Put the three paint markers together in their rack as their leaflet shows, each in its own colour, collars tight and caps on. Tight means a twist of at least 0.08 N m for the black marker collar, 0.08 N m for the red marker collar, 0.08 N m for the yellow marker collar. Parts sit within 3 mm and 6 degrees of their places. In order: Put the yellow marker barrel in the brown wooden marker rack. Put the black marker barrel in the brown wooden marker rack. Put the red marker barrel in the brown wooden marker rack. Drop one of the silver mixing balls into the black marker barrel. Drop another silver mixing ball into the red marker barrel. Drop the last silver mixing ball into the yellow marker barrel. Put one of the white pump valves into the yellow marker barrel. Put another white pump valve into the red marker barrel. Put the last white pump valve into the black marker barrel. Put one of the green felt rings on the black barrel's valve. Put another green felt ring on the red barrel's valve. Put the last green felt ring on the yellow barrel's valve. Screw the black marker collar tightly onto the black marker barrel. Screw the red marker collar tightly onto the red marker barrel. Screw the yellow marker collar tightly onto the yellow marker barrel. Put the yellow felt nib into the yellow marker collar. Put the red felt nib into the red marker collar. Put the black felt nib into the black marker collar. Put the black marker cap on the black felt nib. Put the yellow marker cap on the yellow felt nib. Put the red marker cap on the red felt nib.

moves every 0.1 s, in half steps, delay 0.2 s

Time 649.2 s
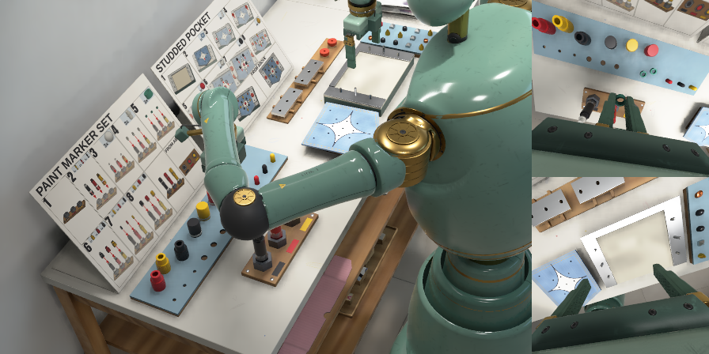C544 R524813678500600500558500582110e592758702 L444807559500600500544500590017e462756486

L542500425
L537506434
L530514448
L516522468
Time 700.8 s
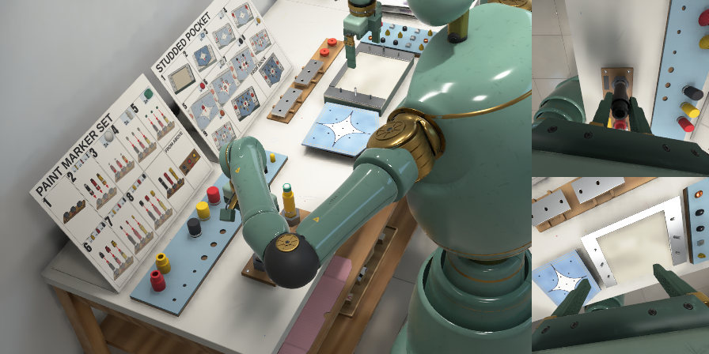C544 R524813678500600500558500582110e592758702 L455819536501600500425501566028e478760467

hold
hold
hold
hold
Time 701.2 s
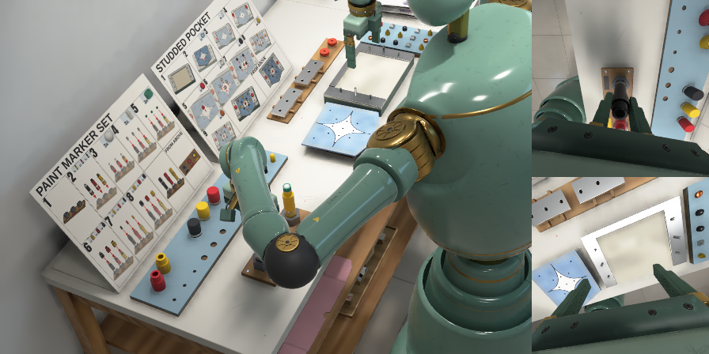C544 R524813678500600500558500582110e592758702 L455819536501600500425501566028e478760467

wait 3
L500498500500520500500
L500498500500540500500
L500500500500562500500
L503500499500578500500
L501498498500586500500
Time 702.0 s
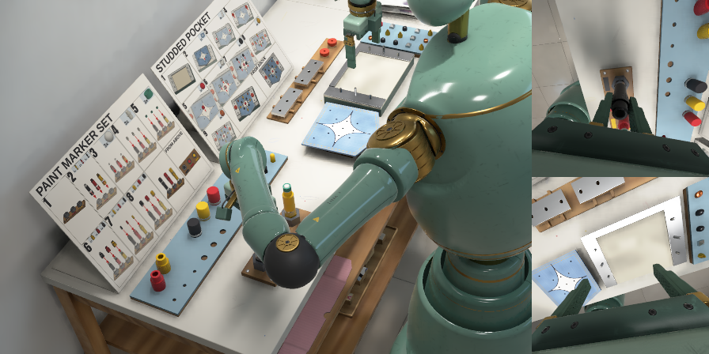C544 R524813678500600500558500582110e592758702 L455819536501600500440501580028e478760467

L501498498500586500500
L501500498500586500500
L501500498500586500500
L501500498497586501500
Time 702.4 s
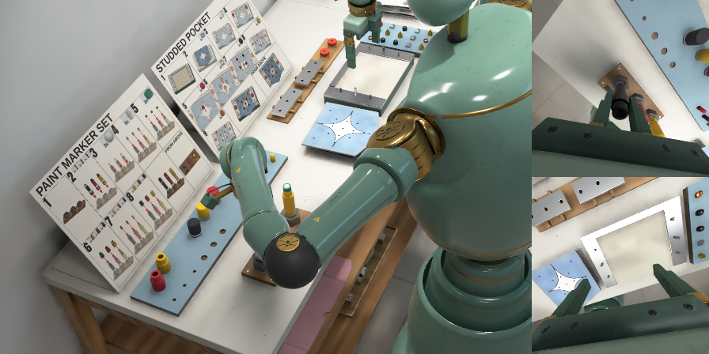C544 R524813678500600500558500582110e592758702 L455819536501600500501500600028e478759467

L500500500497586501500
L500500500500586500500
L501500498500586500500
L501500498499588502500
